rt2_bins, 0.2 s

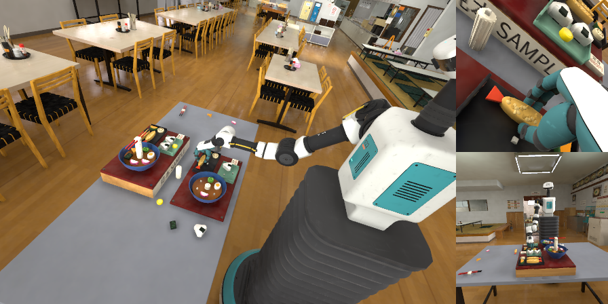R 603 -297 803, 0 3 -100, 100 6 0, 21, tips 16 29 124, 23 65 125, 6 64 125, -10 43 56, -22 41 51. Base. Camera 368 528 1602, 10 -76 -64, -95 -26 17

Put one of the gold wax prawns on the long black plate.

0 128 128 131 128 128 128 190 128 120 130 128 133 129 128 133 129 128 128 128 128 128 128 128 128 128
